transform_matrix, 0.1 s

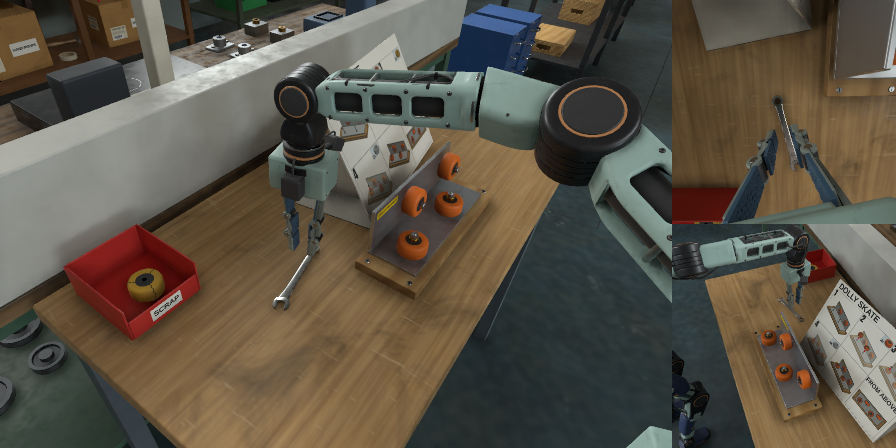R 587 -344 69, 1 0 -100, -99 12 -1, 24. Camera 408 220 615, 16 -74 -65, -97 -25 5
matrix: -0.122 -0.993 0.006 0.587 -0.993 0.122 0.001 -0.344 -0.002 -0.006 -1.000 0.069; gripper: 0.024

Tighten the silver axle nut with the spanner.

matrix: -0.122 -0.992 0.003 0.587 -0.992 0.122 0.003 -0.344 -0.003 -0.003 -1.000 0.069
